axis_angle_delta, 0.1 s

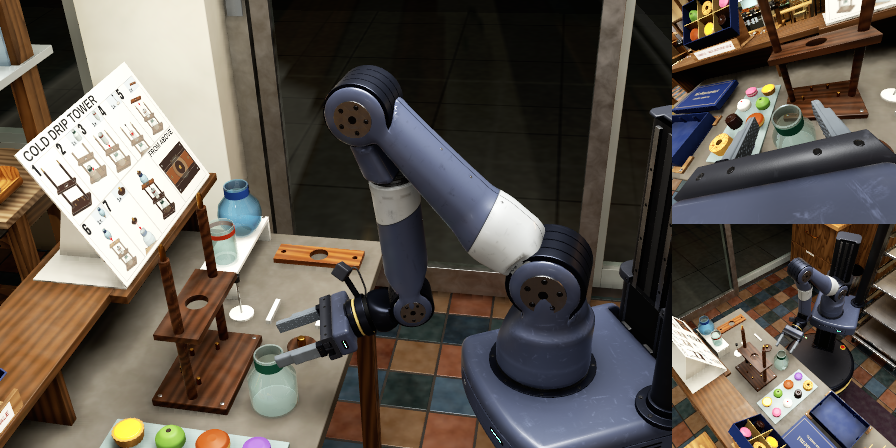R 435 -185 132, 92 -23 -31, -24 -97 0, 78. Base. Camera 583 888 1031, -19 -82 -53, -96 27 -7

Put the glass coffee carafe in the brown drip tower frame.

position: 1.6 -0.3 -1.8; rotation: -0.49 -0.47 -0.73 0.7
base: 0.0 0.0 0.0
